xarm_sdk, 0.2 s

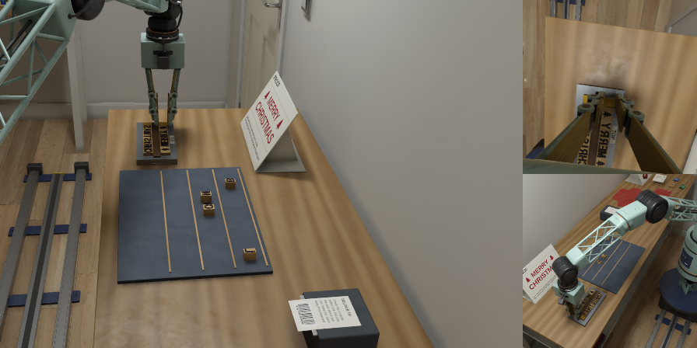R 1032 266 51, 0 0 -100, 64 -77 0, 25. Base. Camera -247 -744 820, 77 40 -51, 50 -86 7
arm.set_servo_cartesian([1031.9, 265.8, 50.5, -179.8, 0.0, 40.0])
arm.set_gripper_position(121)
base.move(0.0, 0.0, 0.0)

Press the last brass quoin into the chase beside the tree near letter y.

arm.set_servo_cartesian([1032.1, 265.7, 51.0, -179.9, 0.0, 40.0])
arm.set_gripper_position(85)
